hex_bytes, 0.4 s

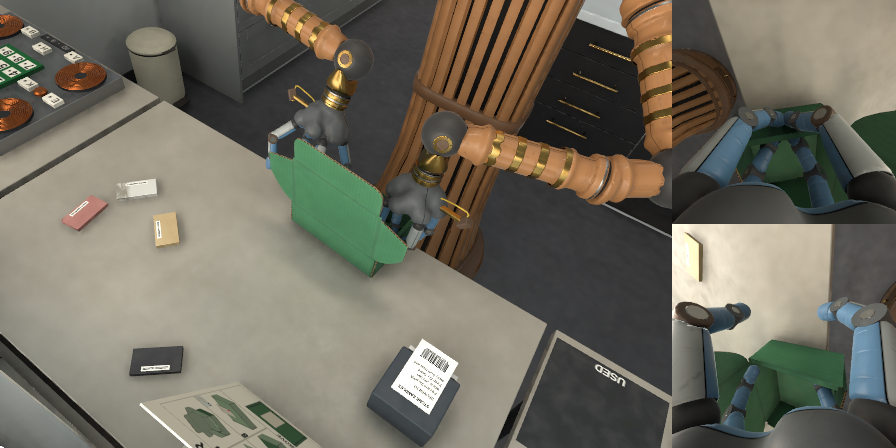R -6 787 781, -34 89 -31, 94 35 -2, 129, tips 0 -74 179, 73 0 179, -1 75 179, -73 0 179. L 217 813 615, -11 98 -14, 5 -13 -99, 8, tips 0 10 175, 9 -1 175, -7 -17 177, -17 -5 177. Base. Camera 871, 7 78 63, 100 -10 0

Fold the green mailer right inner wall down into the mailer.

8077ED8048077F87EF69780080080080080080080F7FC7FD80080080080C802809800800800FFF80080E8058038038137F480180D800800800800800800
